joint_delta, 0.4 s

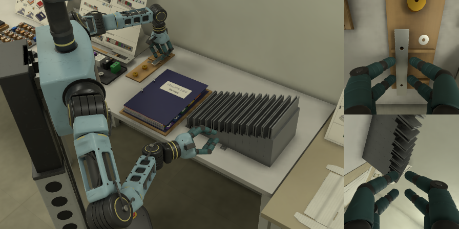R joints -9 64 -44 133 -60 -45 62, 443 -180 170, 96 23 -14, -5 65 76, 9, tips 19 -13 131, 19 13 131, -19 13 131, -19 -13 131. L joints 24 57 -21 65 60 -83 -65, 448 542 35, 0 0 -100, -59 81 0, 22, tips 19 20 130, 19 -18 129, -19 -18 129, -19 18 129. Torso joints 750. Base. Camera 105 -1153 1211, 16 72 -67, 96 -27 -7

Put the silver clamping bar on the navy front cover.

R500500500500499500501499t500501500i500499500m500500500r500501500 L501491496488493511496509t500501501i500496501m500496501r500503502 B500500500
